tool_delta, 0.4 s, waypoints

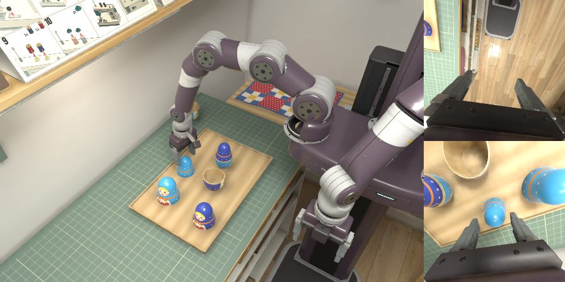R -100 984 935, 0 100 0, -69 0 -72, 67. L 256 772 445, 0 100 0, 84 0 -55, 94. Base. Camera 1071, 0 69 72, 100 0 0

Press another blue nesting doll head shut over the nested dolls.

R499500532500500500500 L500500500 B500500500
